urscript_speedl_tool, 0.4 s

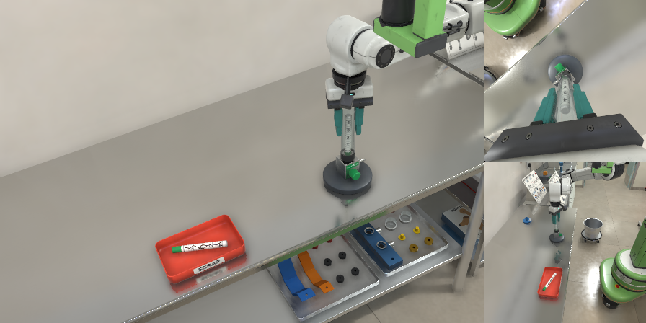R 157 698 901, 0 100 0, -100 0 4, 32. Base. Camera 856, -8 65 76, 99 12 0

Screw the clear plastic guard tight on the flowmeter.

speedl(in_tool([-0.002, 0.000, 0.001, 0.01, 0.02, 0.80]), a=5)
rq_move(127)
set_base([0.000, 0.000, 0.000])
